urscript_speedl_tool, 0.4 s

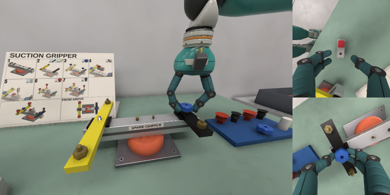R 113 116 248, 0 100 -1, -97 0 24, 26, tips 0 -22 145, 12 22 146, -12 21 146. L -275 125 83, -1 100 0, -68 0 74, 48, tips 0 33 146, 12 -32 147, -12 -32 147. Base. Head -24 20. Camera 227, 0 34 94, 100 0 0

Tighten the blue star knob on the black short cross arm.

speedl(in_tool([0.001, 0.000, 0.000, 0.00, 0.00, 0.37]), a=5) # right
rq_move(233) # right
set_thumb([0.000, 0.000, 0.000]) # right
set_index([0.000, 0.000, 0.000]) # right
set_middle([0.000, 0.000, 0.000]) # right
speedl(in_tool([0.000, 0.000, 0.000, 0.00, 0.00, 0.00]), a=5) # left
rq_move(157) # left
set_thumb([0.000, 0.000, 0.000]) # left
set_index([0.000, 0.000, 0.000]) # left
set_middle([0.000, 0.000, 0.000]) # left
set_base([0.000, 0.000, 0.000])
set_head([0.00, 0.00])
